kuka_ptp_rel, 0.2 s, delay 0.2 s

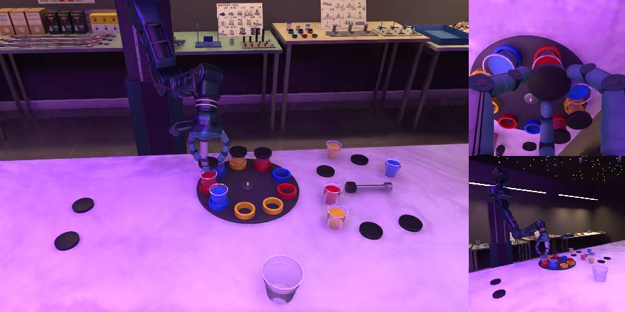R joints -29 25 92 -25 -86 -144, 522 193 113, 0 0 -100, -98 22 0, 56, tips 0 -33 153, 33 19 152, -33 19 152. Torso joints 813. Base. Camera 1371 156 671, -83 11 -54, 13 99 0

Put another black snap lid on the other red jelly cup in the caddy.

PTP_REL {A1 0.30, A2 -0.47, A3 -1.64, A4 0.09, A5 2.01, A6 0.65}
GRIP(41.1)
